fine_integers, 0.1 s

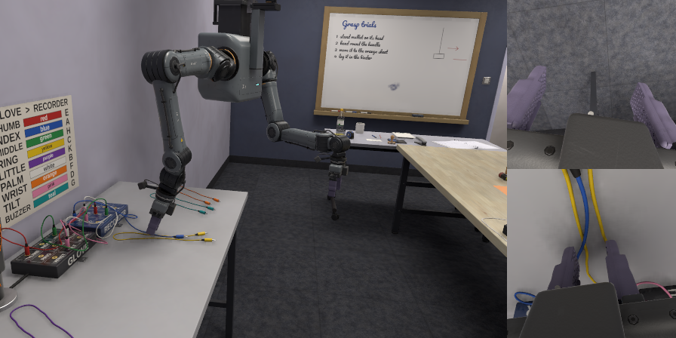R -3 -574 831, -32 -14 -94, 38 -92 1, 32. L 489 49 875, 0 0 -100, 0 -100 0, 94. Base. Camera 804 -1567 1436, -38 88 -29, 91 41 5
-274,-57377,83092,29638,5864,-5297,3159,48884,4935,87456,-31411,-2,5,9400,0,0,0

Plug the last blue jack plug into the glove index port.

-274,-57377,85592,29636,5850,-5297,3159,48914,4883,87474,-31416,-1,1,9400,-1,1,0
